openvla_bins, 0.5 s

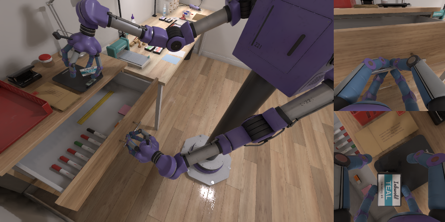R -426 -206 756, -42 74 52, 10 -53 84, 107, tips 0 -68 178, 69 0 179, 1 59 180, -59 -1 180. L -189 133 782, -76 -41 51, 42 -90 -10, 14, tips 0 14 177, 10 0 178, -1 -19 178, -19 -3 177. Camera 1493, 10 -63 -77

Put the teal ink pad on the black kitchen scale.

92 124 139 123 157 162 136 128 128 128 128 128 128 128 128 128 128 128 128 128 128 128 128 128 128 0 128 128 128 128 128 128 128 128 128 128 128 128
